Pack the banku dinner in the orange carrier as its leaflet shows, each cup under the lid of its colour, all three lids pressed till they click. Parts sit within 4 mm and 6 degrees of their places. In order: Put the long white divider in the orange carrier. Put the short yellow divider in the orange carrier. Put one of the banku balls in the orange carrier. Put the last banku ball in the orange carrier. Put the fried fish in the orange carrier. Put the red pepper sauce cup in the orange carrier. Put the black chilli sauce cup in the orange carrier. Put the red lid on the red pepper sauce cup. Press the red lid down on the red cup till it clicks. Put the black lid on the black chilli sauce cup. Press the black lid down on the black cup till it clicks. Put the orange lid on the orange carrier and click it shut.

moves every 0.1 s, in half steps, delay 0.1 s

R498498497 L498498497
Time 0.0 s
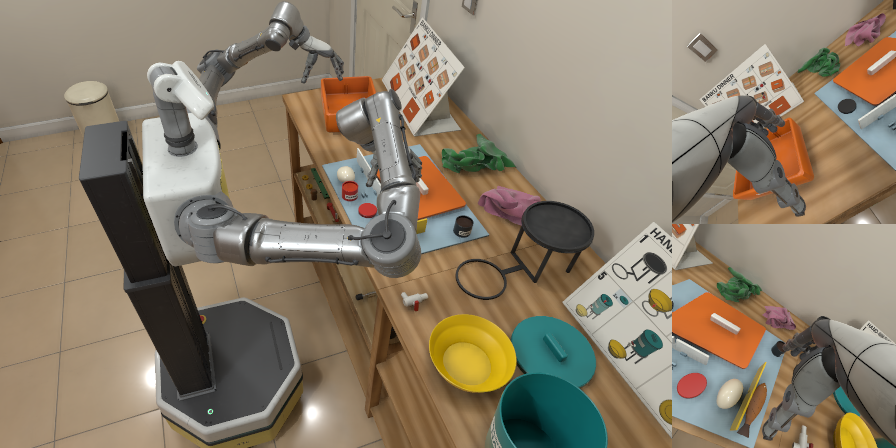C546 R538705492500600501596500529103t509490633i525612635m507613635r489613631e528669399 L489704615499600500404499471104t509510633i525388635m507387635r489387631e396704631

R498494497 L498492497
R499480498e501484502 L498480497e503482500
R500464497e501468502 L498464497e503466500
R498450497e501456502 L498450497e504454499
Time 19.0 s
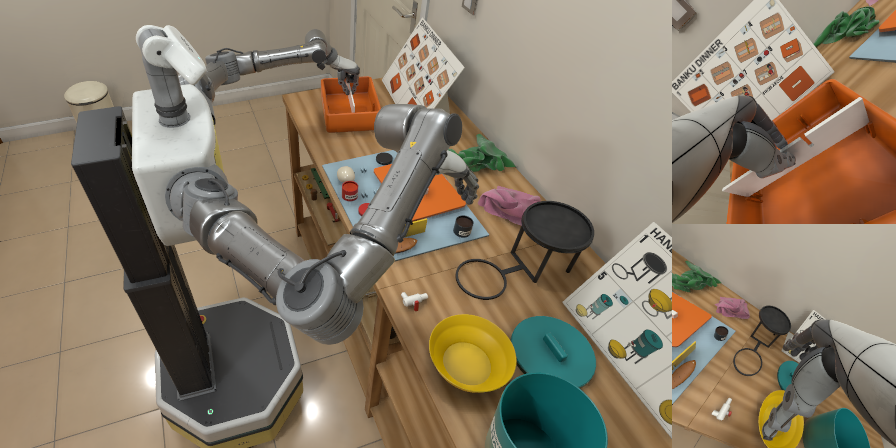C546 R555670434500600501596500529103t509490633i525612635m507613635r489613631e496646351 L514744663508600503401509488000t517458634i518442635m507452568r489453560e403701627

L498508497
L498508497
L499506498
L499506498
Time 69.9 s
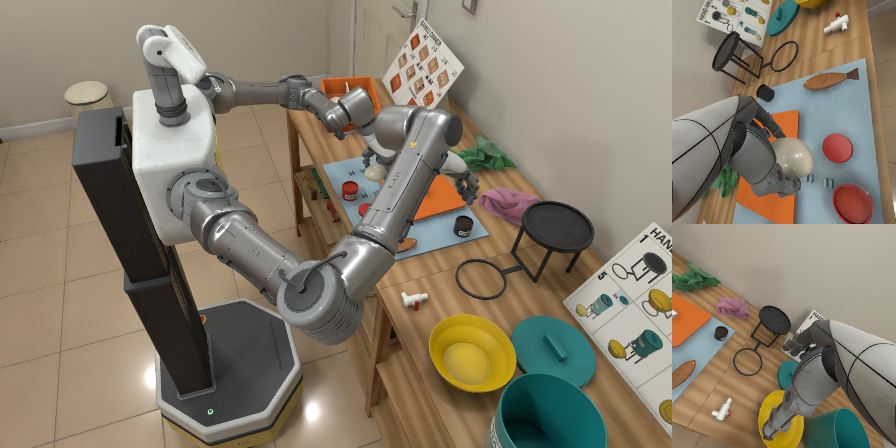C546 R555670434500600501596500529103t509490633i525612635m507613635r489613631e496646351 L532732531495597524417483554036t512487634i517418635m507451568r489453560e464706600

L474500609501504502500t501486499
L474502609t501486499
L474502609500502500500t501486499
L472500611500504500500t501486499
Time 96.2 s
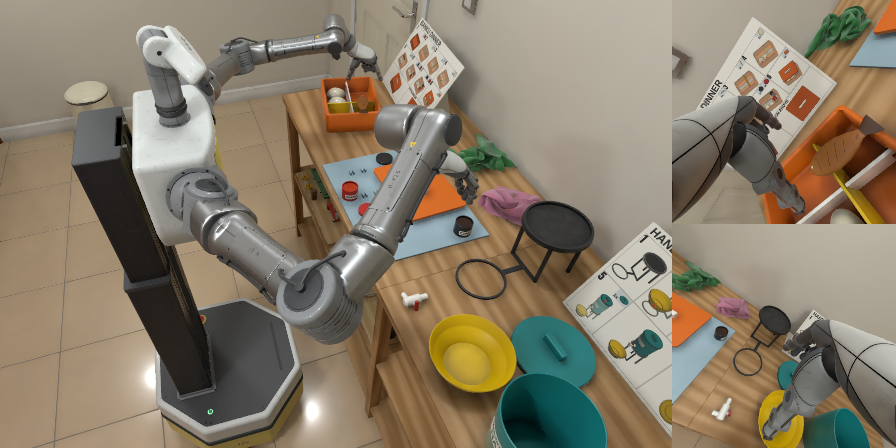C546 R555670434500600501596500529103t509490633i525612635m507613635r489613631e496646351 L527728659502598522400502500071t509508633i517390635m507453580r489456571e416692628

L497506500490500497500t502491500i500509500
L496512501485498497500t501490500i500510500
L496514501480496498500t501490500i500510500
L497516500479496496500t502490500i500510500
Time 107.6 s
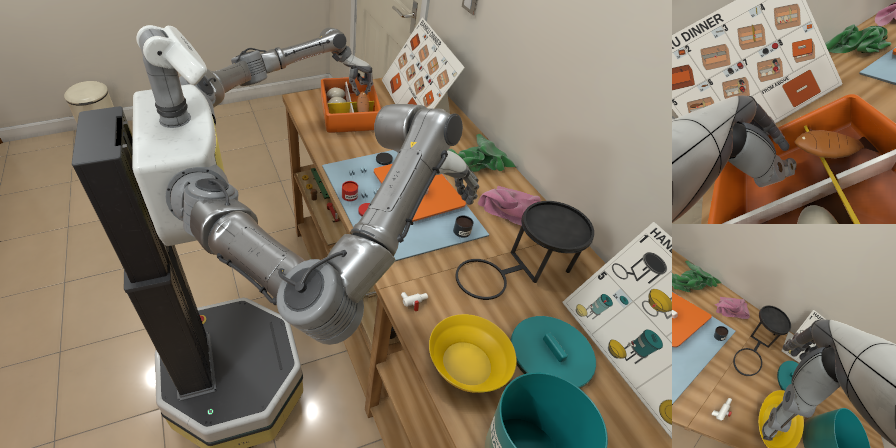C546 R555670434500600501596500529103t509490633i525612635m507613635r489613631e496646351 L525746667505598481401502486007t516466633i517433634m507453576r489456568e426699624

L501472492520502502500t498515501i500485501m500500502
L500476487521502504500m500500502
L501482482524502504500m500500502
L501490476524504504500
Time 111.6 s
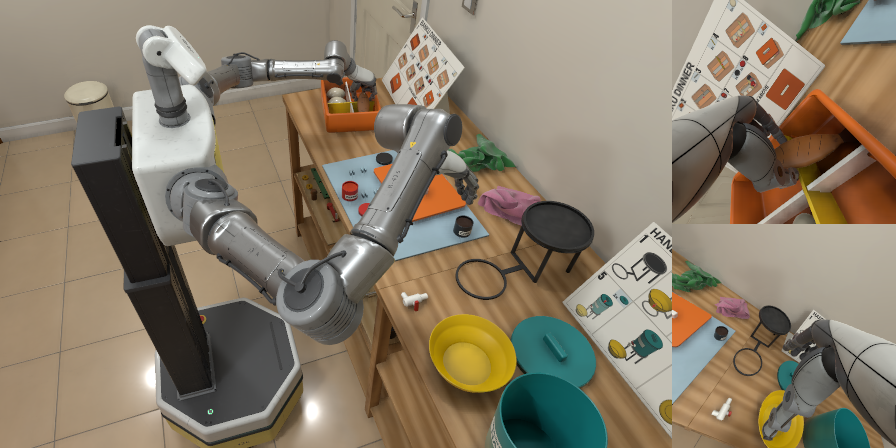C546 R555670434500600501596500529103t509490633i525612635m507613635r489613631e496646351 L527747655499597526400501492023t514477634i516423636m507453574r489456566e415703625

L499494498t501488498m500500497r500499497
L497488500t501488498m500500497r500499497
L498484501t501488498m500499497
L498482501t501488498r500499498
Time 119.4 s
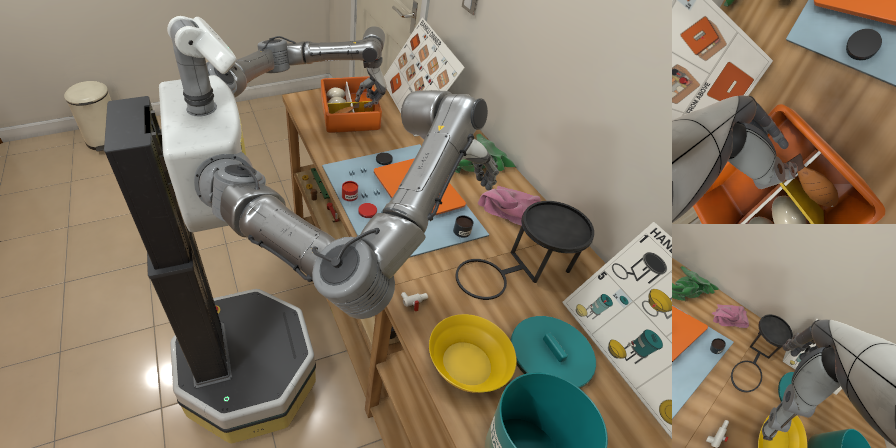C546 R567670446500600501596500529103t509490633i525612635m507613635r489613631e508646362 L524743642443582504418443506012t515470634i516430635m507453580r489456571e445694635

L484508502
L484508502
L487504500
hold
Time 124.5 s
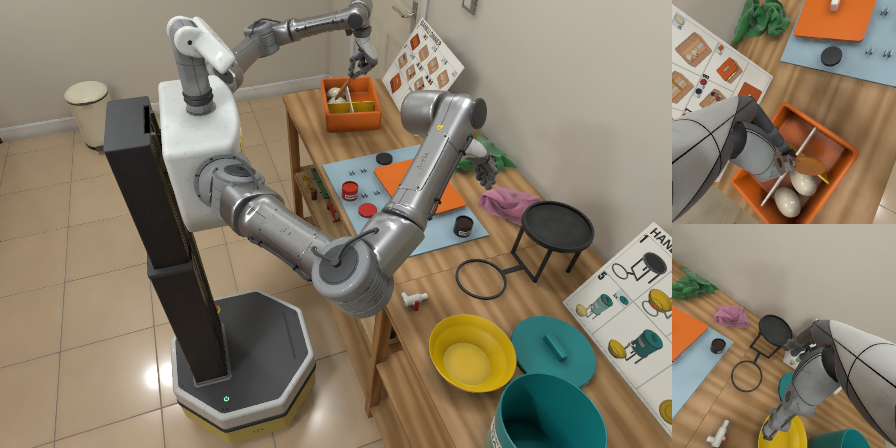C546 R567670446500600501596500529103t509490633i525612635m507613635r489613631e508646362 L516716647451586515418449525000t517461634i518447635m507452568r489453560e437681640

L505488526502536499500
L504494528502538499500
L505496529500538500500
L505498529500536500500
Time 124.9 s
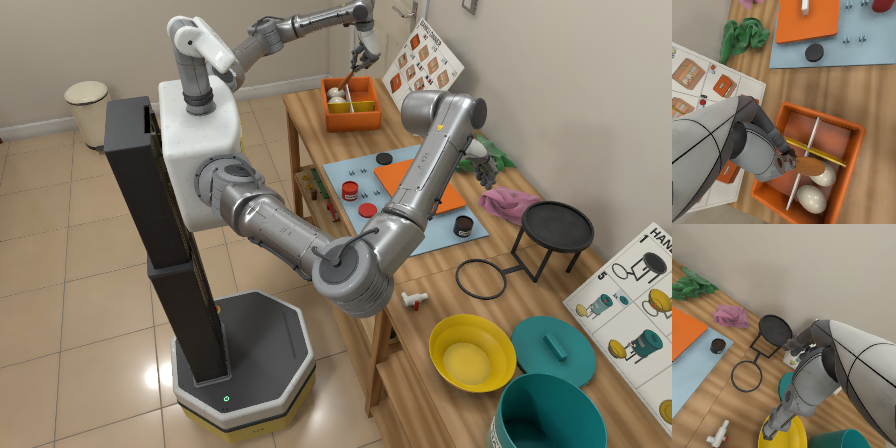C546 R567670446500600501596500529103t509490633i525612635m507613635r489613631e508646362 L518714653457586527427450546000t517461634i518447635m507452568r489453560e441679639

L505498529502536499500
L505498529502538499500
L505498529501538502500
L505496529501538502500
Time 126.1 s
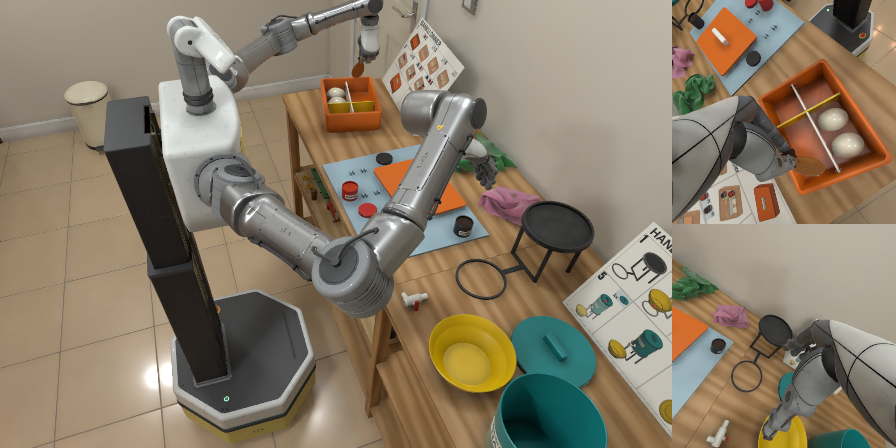C546 R567670446500600501596500529103t509490633i525612635m507613635r489613631e508646362 L524717674489586549482449584000t517461634i518446635m507452568r489453560e452677635

L496540501502510499500
L496540498502506499500
L498532497502504499500
L498524497
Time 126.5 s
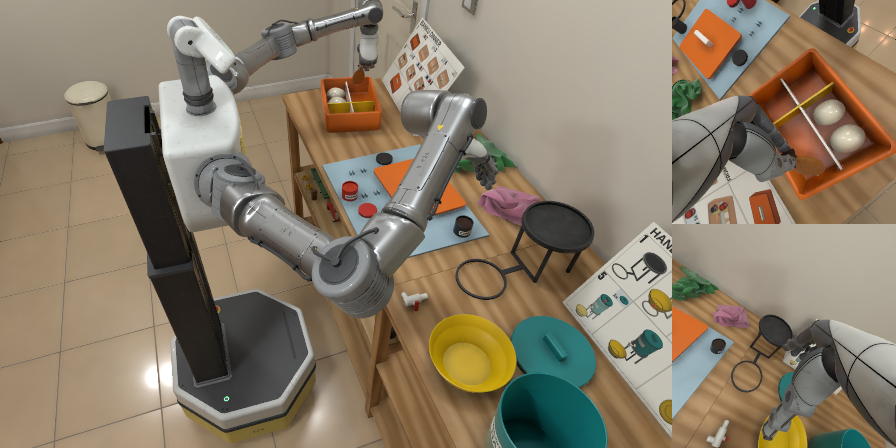C546 R567670446500600501596500529103t509490633i525612635m507613635r489613631e508646362 L524726675493586551489449585000t517461634i518446635m507452568r489453560e451681635

L498512497502502499500
hold
hold
L499496498
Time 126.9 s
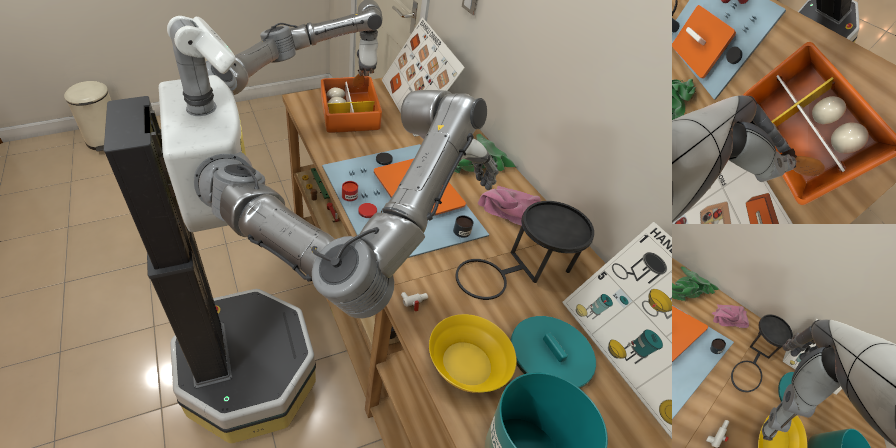C546 R567670446500600501596500529103t509490633i525612635m507613635r489613631e508646362 L524730675495585552490448585000t517461634i518446635m507452568r489453560e450683635

hold
L499498498
L499506498
L496512498500502500500
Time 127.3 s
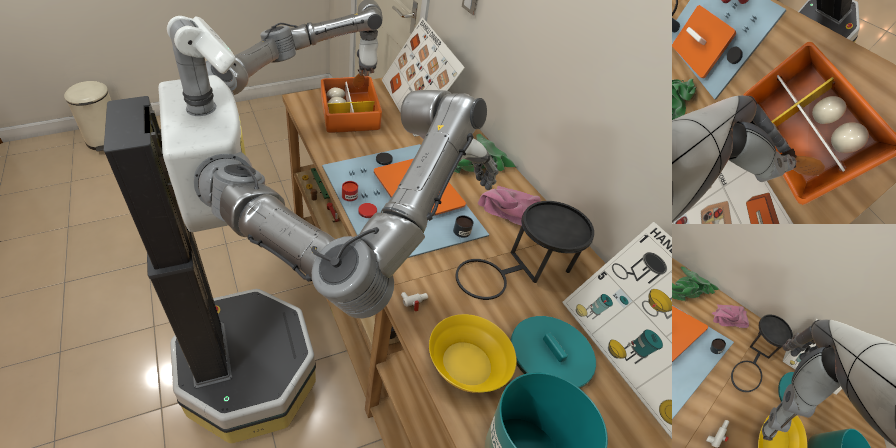C546 R567670446500600501596500529103t509490633i525612635m507613635r489613631e508646362 L525730675495585552490448585000t517461634i518446635m507452568r489453560e451683635

L497516500
L497518500500502500500
L498520497501502502500
L498518494
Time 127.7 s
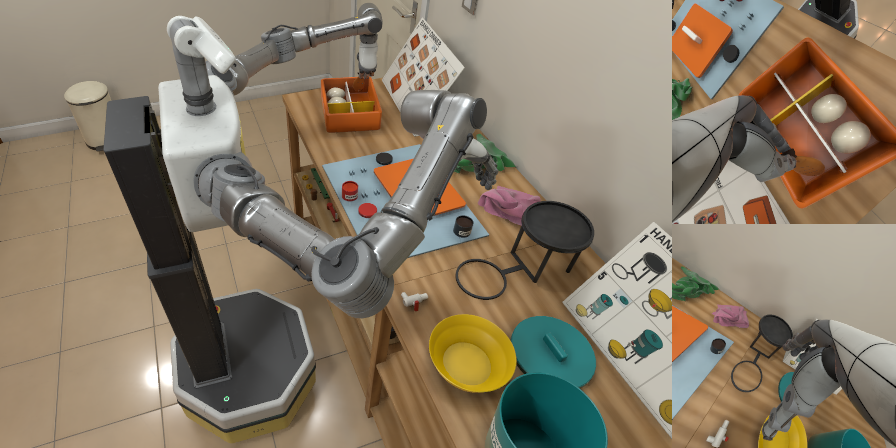C546 R567670446500600501596500529103t509490633i525612635m507613635r489613631e508646362 L525734675495586552491448585000t517461634i518446635m507452568r489453560e451685635

L500516487502502499500
L501516479502502499500
L501516476503500500500e499506498
L501516476503500500500
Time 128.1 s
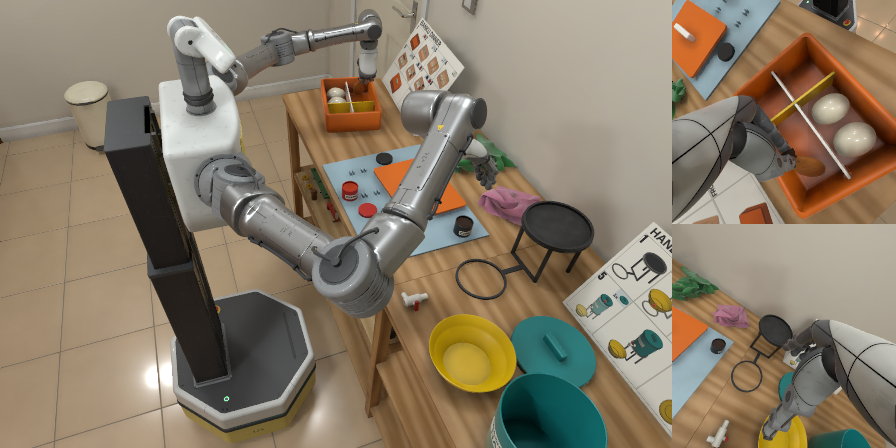C546 R567670446500600501596500529103t509490633i525612635m507613635r489613631e508646362 L525738673496585553493447585000t517461634i518446635m507452568r489453560e450687635

L500518477503500500500
L498520478503500500500
L501518482
L500518484502500499500
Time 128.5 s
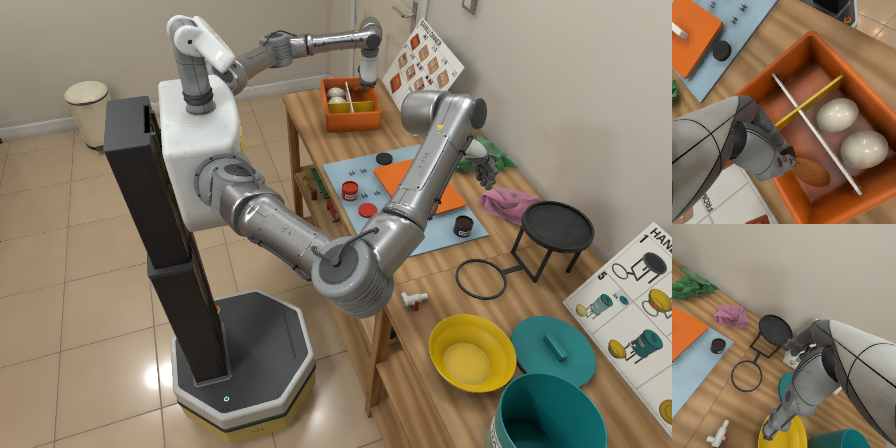C546 R567670446500600501596500529103t509490633i525612635m507613635r489613631e508646362 L526742668495583555493445583000t517461634i518446635m507452568r489453560e448689635

L500516487
L500514487
L500512490500500500500
L500510490501500502500
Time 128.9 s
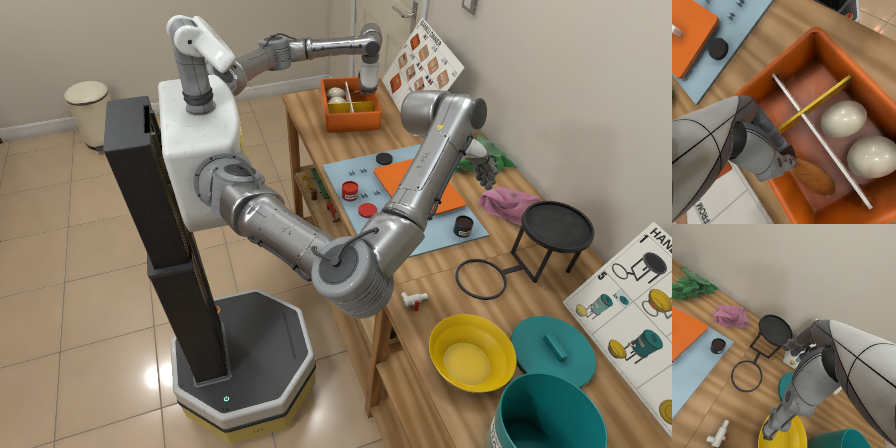C546 R567670446500600501596500529103t509490633i525612635m507613635r489613631e508646362 L526746665495583556493444583000t517461634i518445636m507452568r489453560e447691635

hold
hold
L497498500499500498500
hold
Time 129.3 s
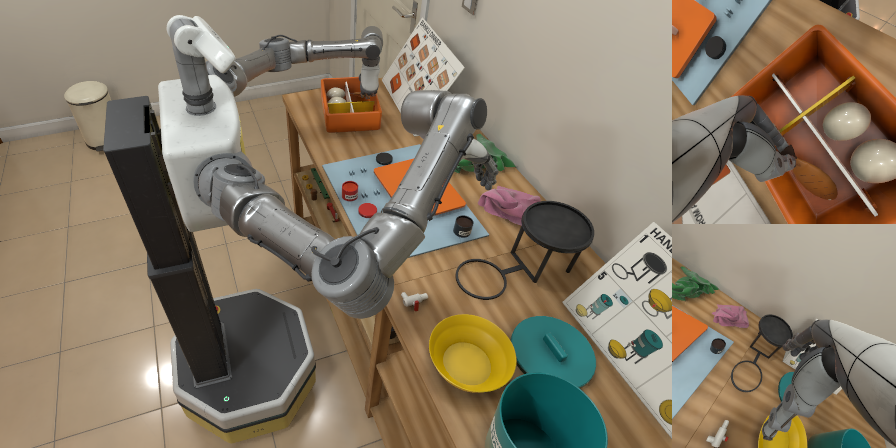C546 R567670446500600501596500529103t509490633i525612635m507613635r489613631e508646362 L526747664495582557493443582000t517461634i518445636m507452568r489453560e448692635

hold
L497500500500502500500
L497500502503504500500
L494500505504504499500
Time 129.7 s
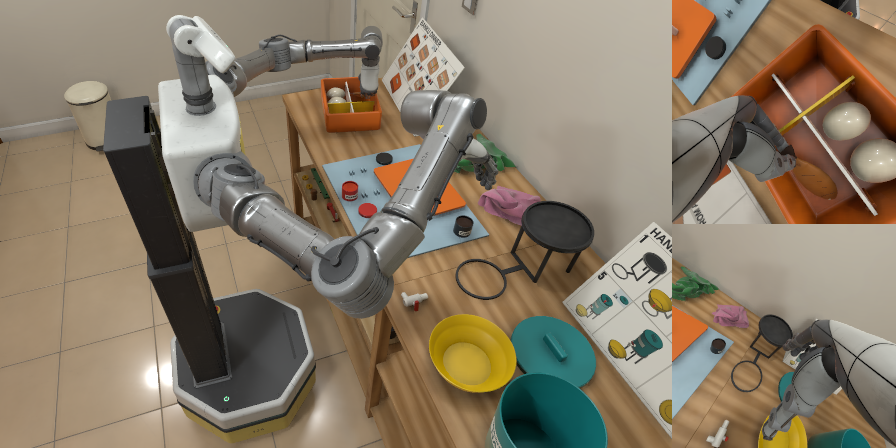C546 R567670446500600501596500529103t509490633i525612635m507613635r489613631e508646362 L526747664495582557493443582000t517461634i518445636m507452568r489453560e447692635

L494500505504504499500
L494500505504504499500
L495498504
L497498502
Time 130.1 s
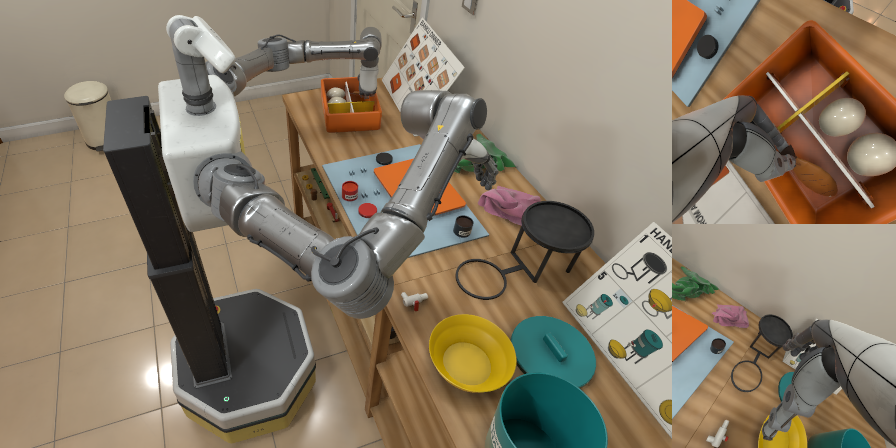C546 R567670446500600501596500529103t509490633i525612635m507613635r489613631e508646362 L526747666497580560496440580000t517461634i518445636m507452568r489453560e446692635

L498498501500500500500
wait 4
L497500500
hold
hold
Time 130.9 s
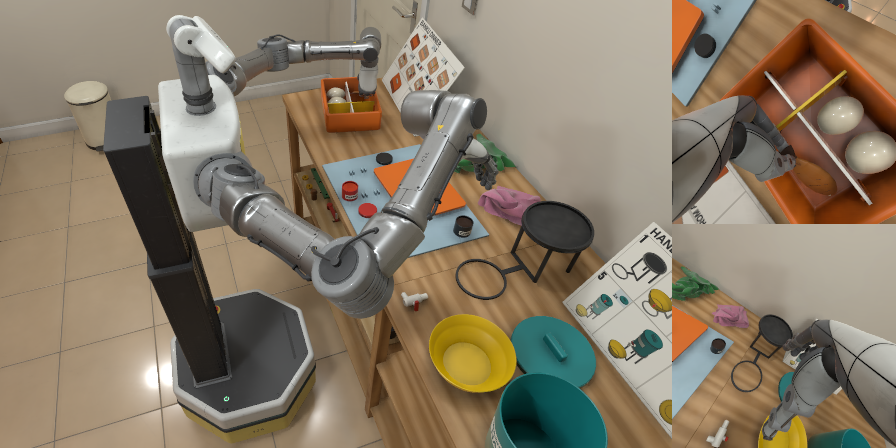C546 R567670446500600501596500529103t509490633i525612635m507613635r489613631e508646362 L526747666497579561496439579000t517460634i518445636m507452568r489453560e446692635

hold
L497500500497500500500t501493498i501505499
L496500501494500499500t500501500i500499500
L497500500484500500500
L498498501476500499500
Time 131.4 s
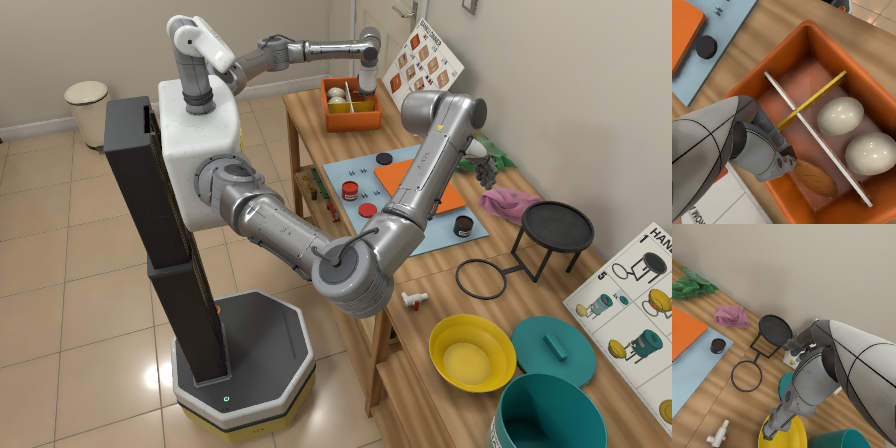C546 R567670446500600501596500529103t509490633i525612635m507613635r489613631e508646362 L525748666497581558496441581000t516463634i518444636m507452568r489453560e446692635

L498496501470500498500t500499499i499498500
L498496501468500497500t500499499
L498496501469500499500t500502499i499493500m500500501
L499496498473500498500t499506499i498485498m500501506r500502505
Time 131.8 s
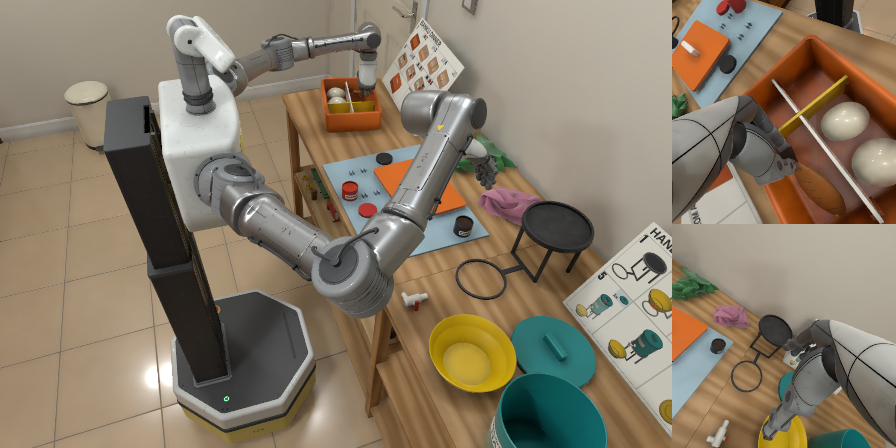C546 R567670446500600501596500529103t509490633i525612635m507613635r489613631e508646362 L526748665499592539496461592002t516466634i518443636m507452568r489453560e450691634

L499496496479500499500t499510500i498476498m500502508
L498494494484500500500t499507500i499487499m500500504r500501506
L497494492489500499500t500502501i500498501m500500502r500501506
L498492491t500498501i500504501m500501503r500501505
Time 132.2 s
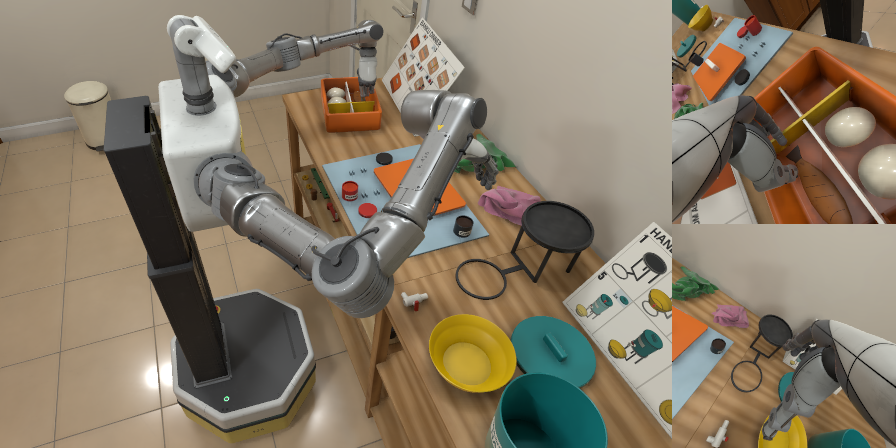C546 R567670446500600501596500529103t509490633i525612635m507613635r489613631e508646362 L526747664499597525496475597019t515474634i516424634m507453574r489455567e455690632

L498488494i500504501m500501504
L498486494t500497500r500501502
L498478494498500501500m500499502
L496472495
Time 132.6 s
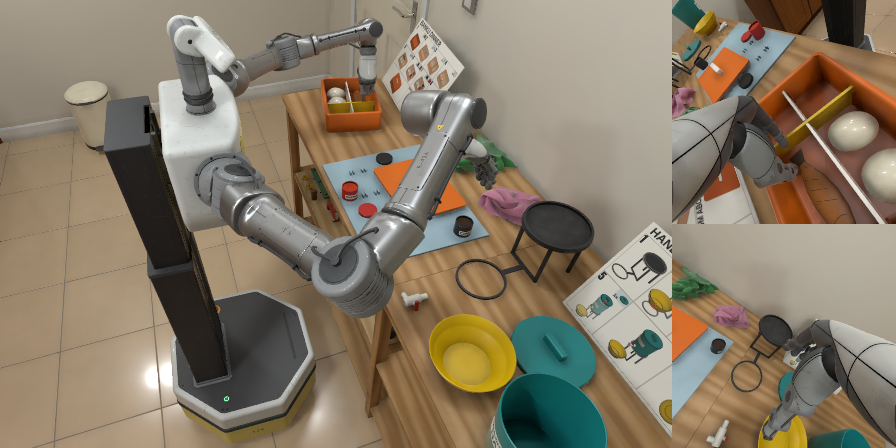C546 R567670446500600501596500529103t509490633i525612635m507613635r489613631e508646362 L526745663500597524495476597014t515471634i516428636m507454578r489457571e455690632

L498462497m500499502
L496454498497500500500
L496456498
L498466497
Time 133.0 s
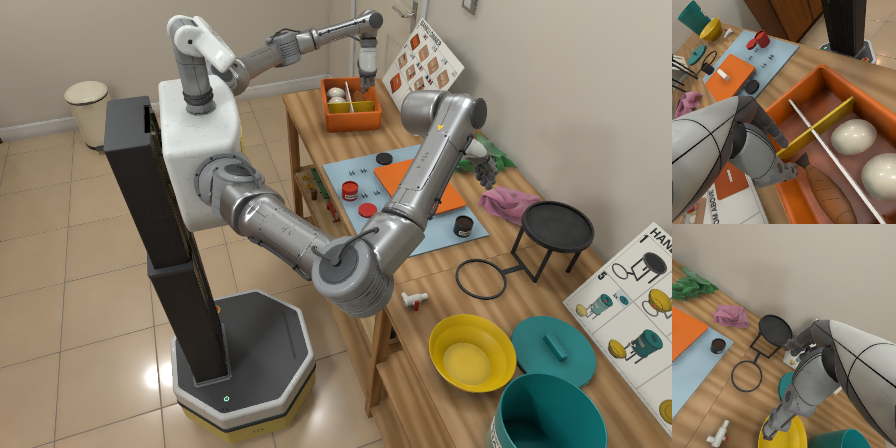C546 R567670446500600501596500529103t509490633i525612635m507613635r489613631e508646362 L526737663499598522496478597013t515471634i516428636m507453580r489457572e455687633

L498482497
hold
hold
L498508507498494494500t500501500i500499500
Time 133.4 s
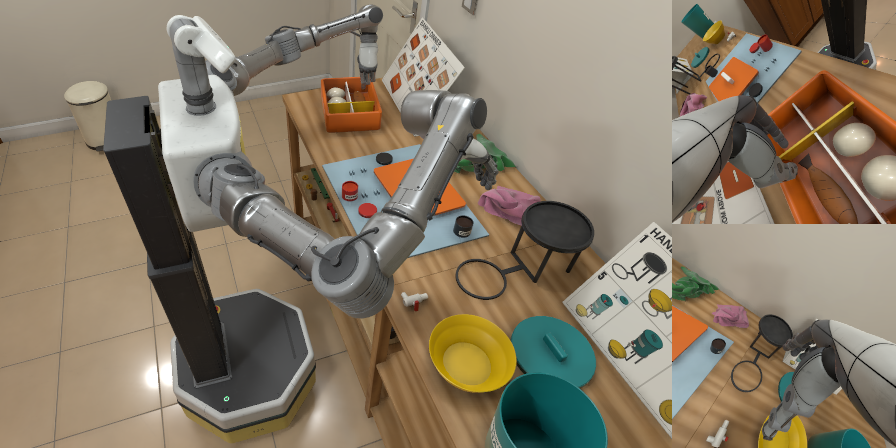C546 R567670446500600501596500529103t509490633i525612635m507613635r489613631e508646362 L526734663499598522496478598013t515471634i516428636m507453580r489457572e455685633

L495516517496490488500t499504500i500495500
L492524529496484482500
L493530536496480478500
L493536536496480478500
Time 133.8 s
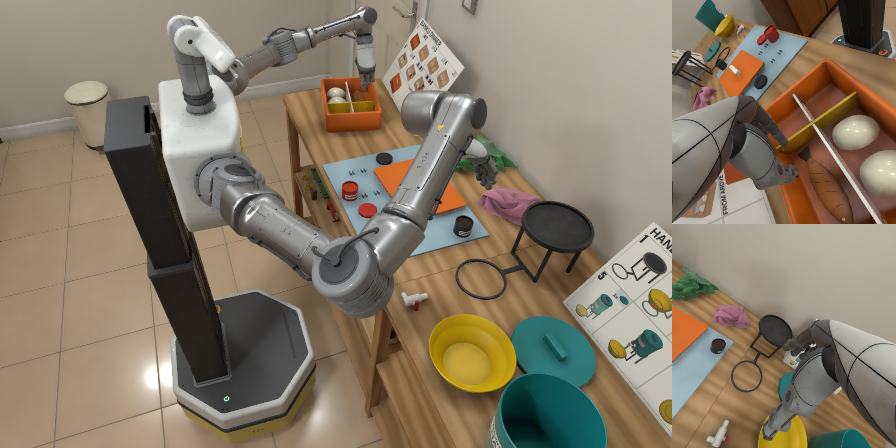C546 R567670446500600501596500529103t509490633i525612635m507613635r489613631e508646362 L526738667507598519485482597019t514474634i516424636m507453580r489457572e452687634

L493540531498482481500
L496542518500488487500
L499544508501494492500
L500544503
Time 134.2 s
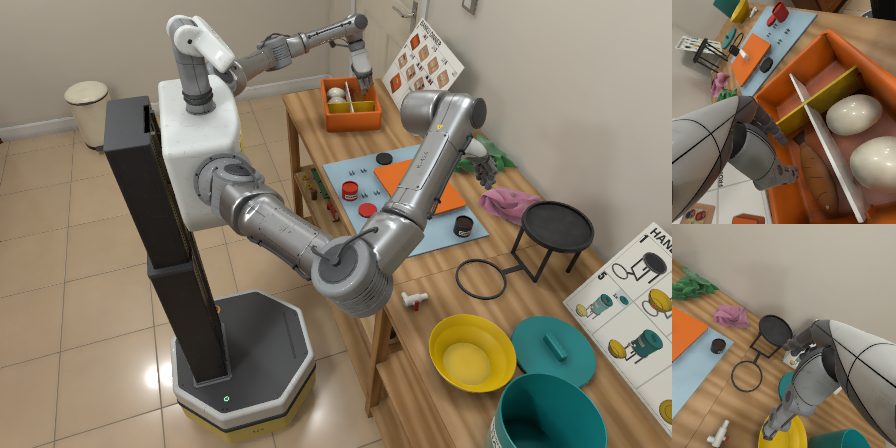C546 R567670446500600501596500529103t509490633i525612635m507613635r489613631e508646362 L526748673516597518472486595020t514475634i516424636m507453580r489457572e447692635

L497540500
L496530498
L498520497
L498514497
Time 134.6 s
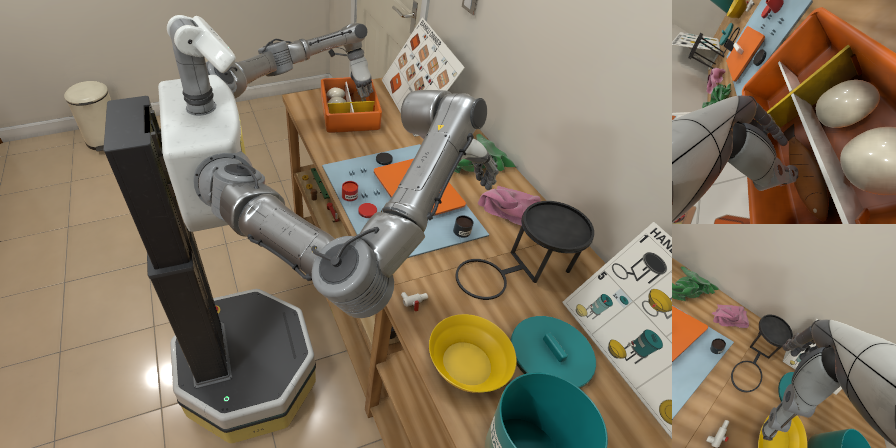C546 R567670446500600501596500529103t509490633i525612635m507613635r489613631e508646362 L526756674517597519472486595020t514475634i516424636m507453580r489457572e448696634

L498512497
L498508497
hold
hold
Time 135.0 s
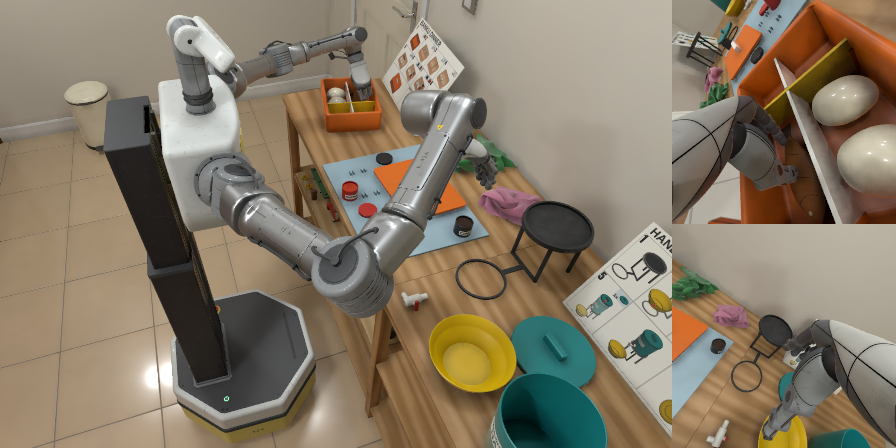C546 R567670446500600501596500529103t509490633i525612635m507613635r489613631e508646362 L526758673517597519472486595020t514475634i516424636m507453580r489457572e448697633

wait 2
L497500500497500500500
Li500500499
hold
L498502497500502500500
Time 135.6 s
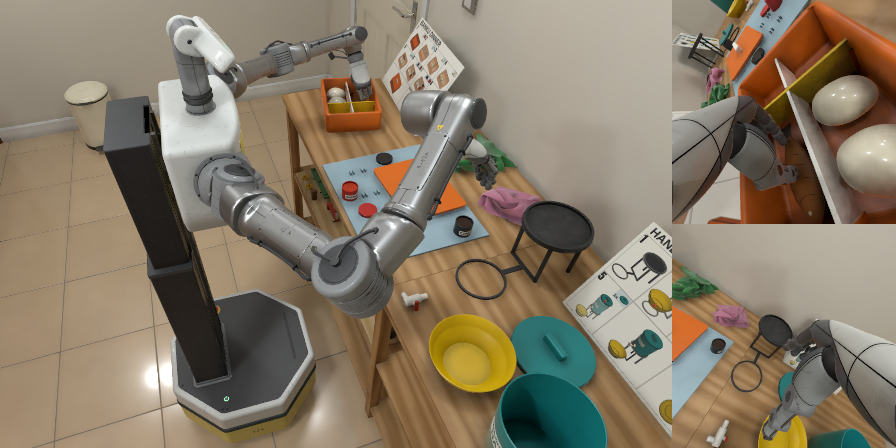C546 R567670446500600501596500529103t509490633i525612635m507613635r489613631e508646362 L526758673517597518472487595020t514475634i516424635m507453580r489457572e449697633

L498502497500504500500i500500501
L496500495500506500500
L495500497499508498500t500500499
L495502497499510498500
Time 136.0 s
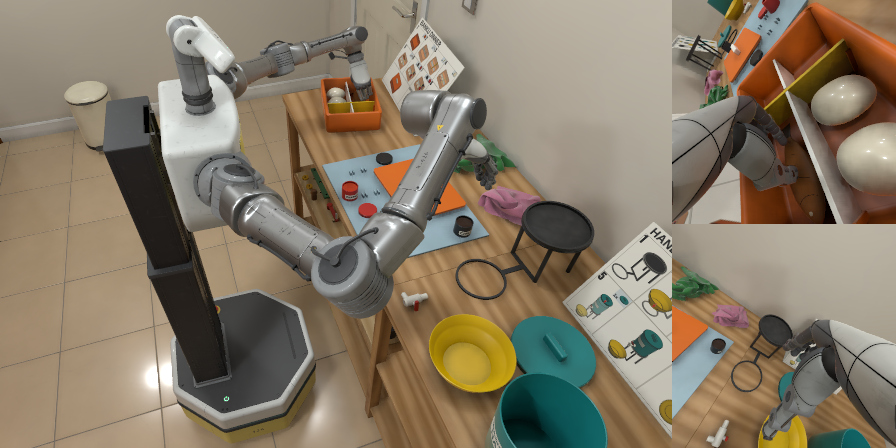C546 R567670446500600501596500529103t509490633i525612635m507613635r489613631e508646362 L526758673517597518474487596021t514475634i517424636m507453580r489457572e449697633

L495500494498510501500
L495500494498510501500t500499500
L495500497500510500500
L495500494500510500500
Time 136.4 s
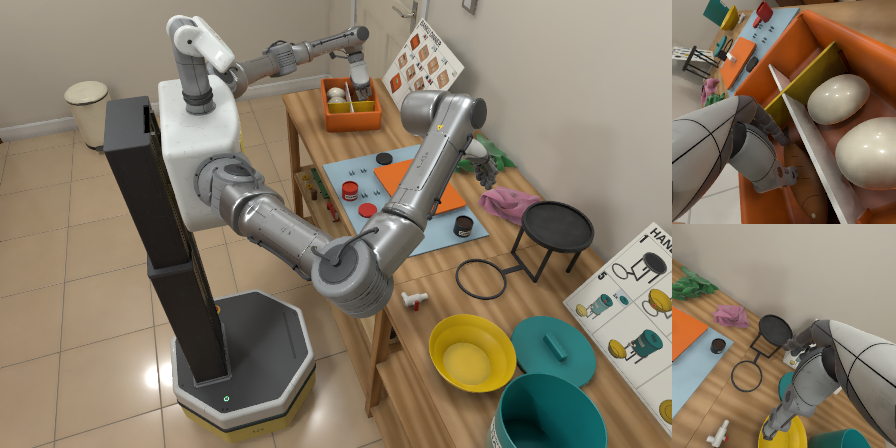C546 R567670446500600501596500529103t509490633i525612635m507613635r489613631e508646362 L525758673519597516481488597021t514476633i517424636m507453580r489457572e452696632

L495500494500508500500t500498501
hold
hold
hold
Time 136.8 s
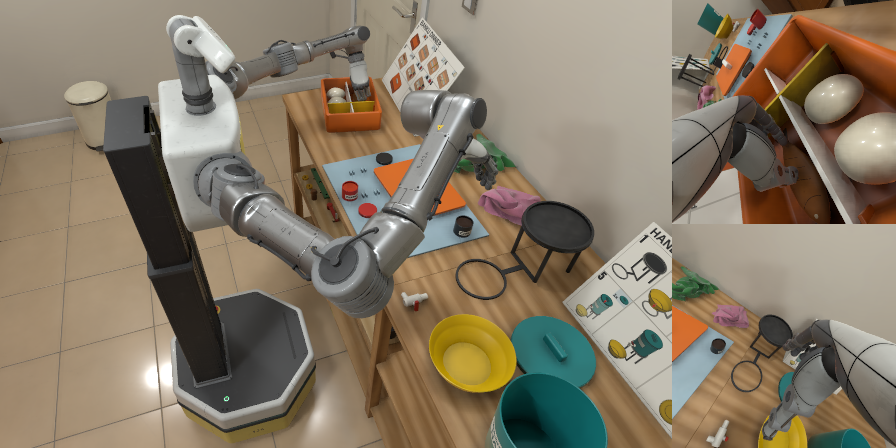C546 R567670446500600501596500529103t509490633i525612635m507613635r489613631e508646362 L525758672520597515486487598021t514476635i517424636m507453580r489457572e452696632

Lt501497500
Lt501497499
L498502494
L499500488
L497500487
hold
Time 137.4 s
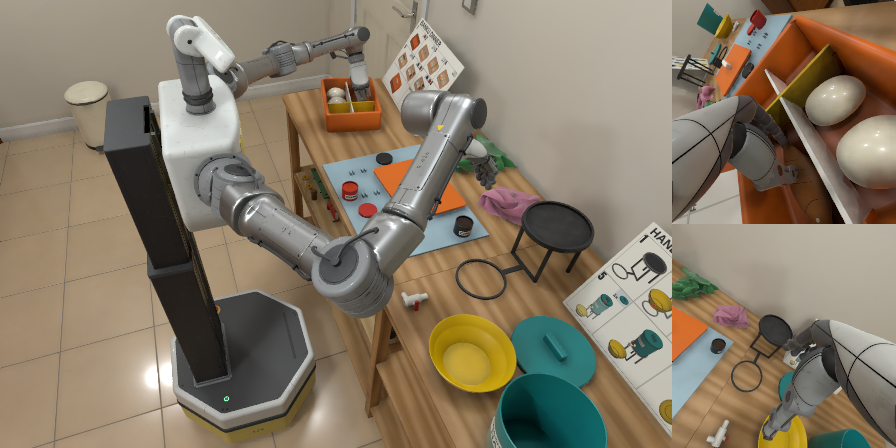C546 R567670446500600501596500529103t509490633i525612635m507613635r489613631e508646362 L525758671519597515486487598019t515474634i517424636m507453580r489457572e451696632

hold
hold
L498488501503500500500t500498500i499505499
L497478505506498501500t501497501i500507500
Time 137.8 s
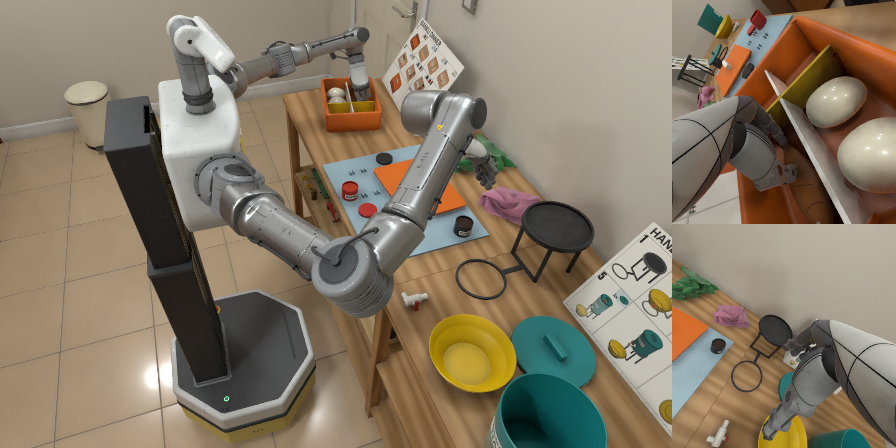C546 R567670446500600501596500529103t509490633i525612635m507613635r489613631e508646362 L525758671519597515486487598018t515473634i517424636m507453580r489457572e450697632

L494474512508496504500i500506500
L494478518511494504500t501496500i501505500
L496484524517492505500t501495500i501506500
L494490528519492505500t501495500i501506500
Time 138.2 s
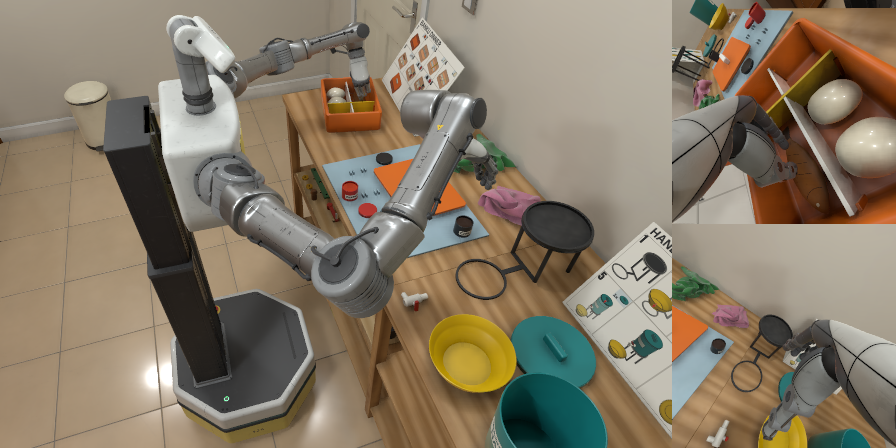C546 R567670446500600501596500529103t509490633i525612635m507613635r489613631e508646362 L524754675516596523483480597010t515469634i517432636m507453580r489457572e449695633

L494494528521492507500t501496500i500506500
L494496528521492507500t501495500i500504500
L494496528521490507500t501495500
L494496528519490508500t501495500
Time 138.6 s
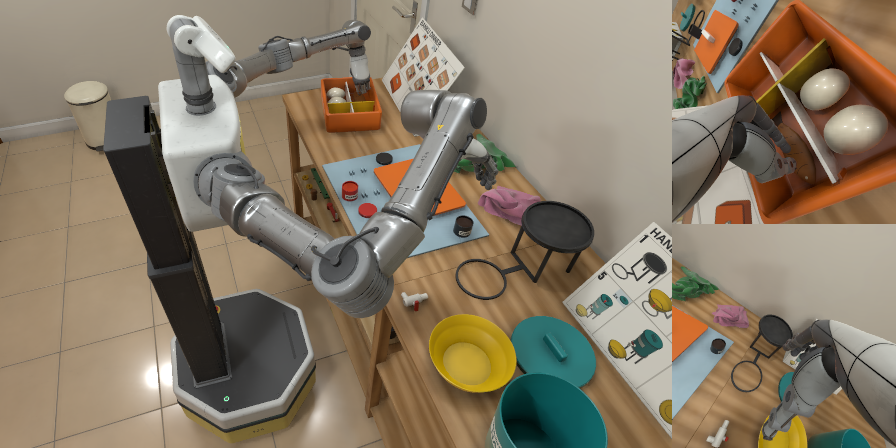C546 R567670446500600501596500529103t509490633i525612635m507613635r489613631e508646362 L523753682509592538479465591001t516463634i517439636m507453580r489457572e448694634

L494500525519492508500t500495498i501506498m500500499r500499499
L496504521518494506500t500499500i500501500m499500500r500499500
L495508514511496504500i500499500
L497510505m500500501
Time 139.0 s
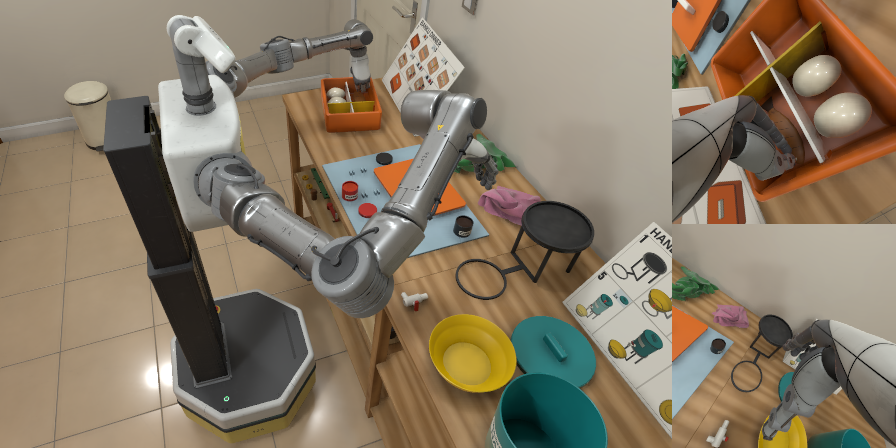C546 R567670446500600501596500529103t509490633i525612635m507613635r489613631e508646362 L522753688502587549476453585000t517459634i518441635m507453580r489456571e449693634

L497512500503498500500
L497510500
L499506498
L498500497
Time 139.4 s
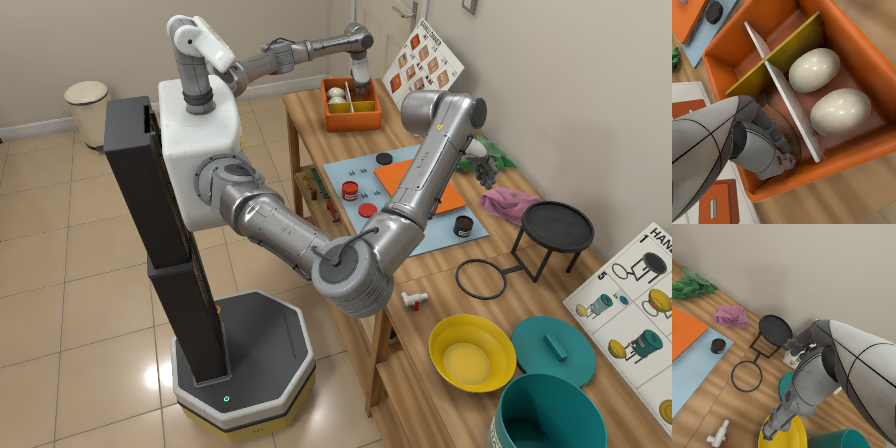C546 R567670446500600501596500529103t509490633i525612635m507613635r489613631e508646362 L522756689501586551475451584000t517460634i518441635m507453581r489456571e450694633

hold
Li499498501
hold
L498498497i499497501
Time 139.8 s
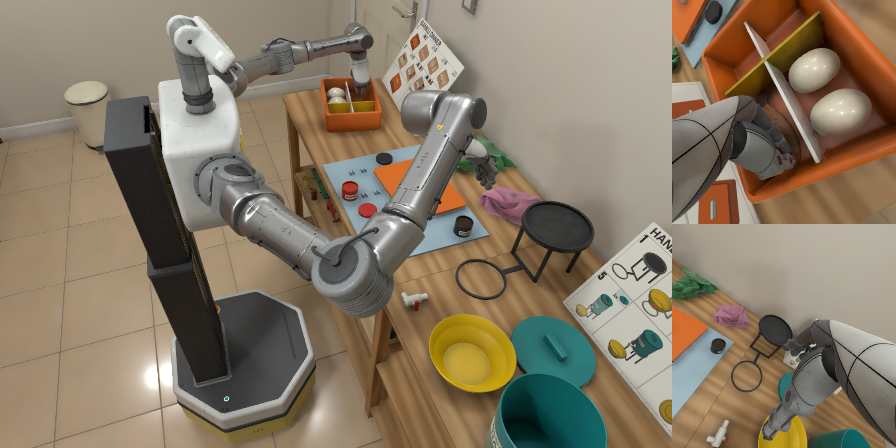C546 R567670446500600501596500529103t509490633i525612635m507613635r489613631e508646362 L522756689501586551475451584000t517460634i518441635m507453581r489456571e450695633

L498500494
L499500493
L500498490i499496501
hold
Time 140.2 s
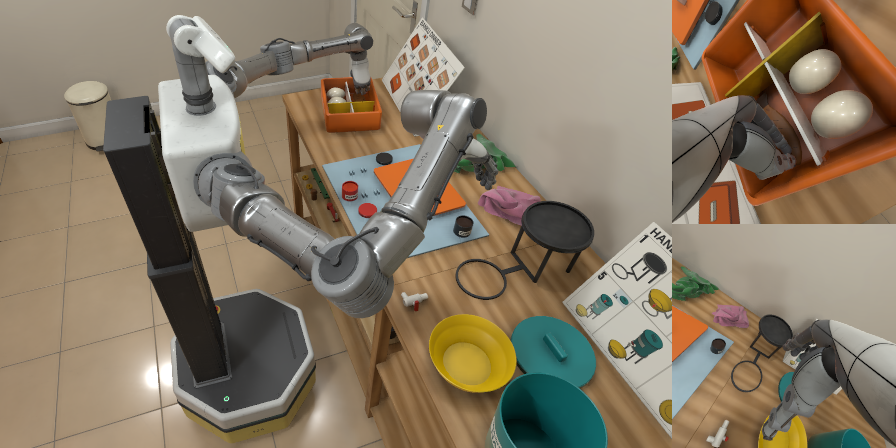C546 R567670446500600501596500529103t509490633i525612635m507613635r489613631e508646362 L522756688501586551475451584000t517460634i518442635m507453581r489456571e449695633

Li499495501
hold
hold
L498500501503500500500t501496500i500501501
L500502503506500501500t501495500i500503501
